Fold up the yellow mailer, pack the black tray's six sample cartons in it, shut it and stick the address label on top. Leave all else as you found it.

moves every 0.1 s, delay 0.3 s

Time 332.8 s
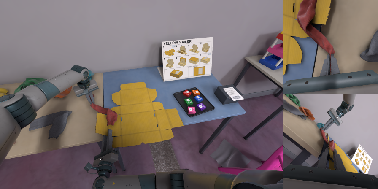C546 R453679347490505599579439511022e542655277 L418676397499600508418504443005e396588312

L513468495520484471500e443515449
L514467494521484469500
L516467494521485469500
L518469492522486468500
L523470488523492468500
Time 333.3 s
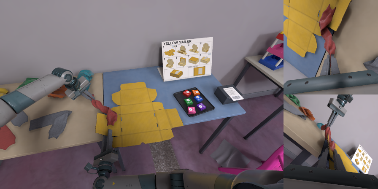C546 R453679347489505599578439511022e542655278 L423663396529589535440546434005e373592293

L526472482524499468500
L526474480524503470500
L525477481523504472500
L525478482522504474500
L526478483522504474500
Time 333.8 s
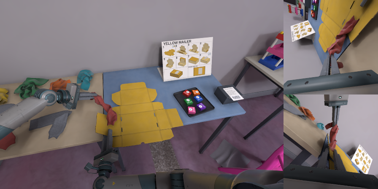C546 R453679347489505599579439511022e543655278 L433651390559551563478585452005e362606269

L522481484521504476500
L516486487517502481500
L509491492511501488500
L505496496506500494500
hold
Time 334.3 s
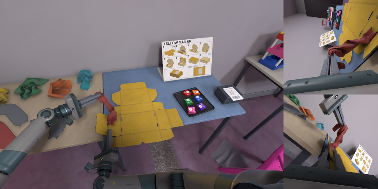C546 R453679347489505599579439511022e542655278 L443642383574507567509598481005e378633253

hold
hold
hold
hold
hold
